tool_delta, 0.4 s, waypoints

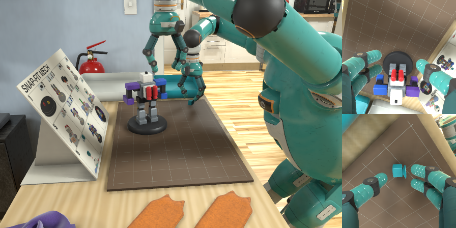R 89 423 1142, 2 100 -2, 86 -3 -51, 33, tips 0 -26 145, 12 25 146, -12 25 146. L -12 208 805, 1 100 2, -89 2 -46, 49, tips 0 34 145, 12 -33 147, -12 -33 147. Base. Camera 1302, 0 41 91, 100 -1 0

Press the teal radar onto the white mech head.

R500501516500500500501t500500500i500500500m500500500 L538500495500500500501t500500500i500500500m500499500
